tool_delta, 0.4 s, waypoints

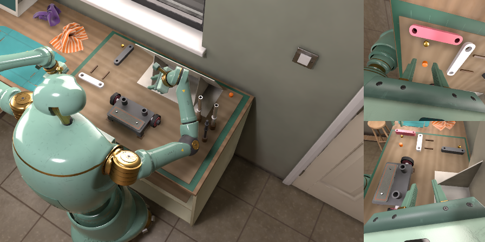R -135 1259 899, -63 70 34, 28 -21 94, 38. L -571 1346 938, 21 97 -13, 54 0 84, 40. Base. Camera 2248, 0 88 48, 100 0 0

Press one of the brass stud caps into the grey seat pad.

R499500500501501500500 L522496519499489497500 B500500499
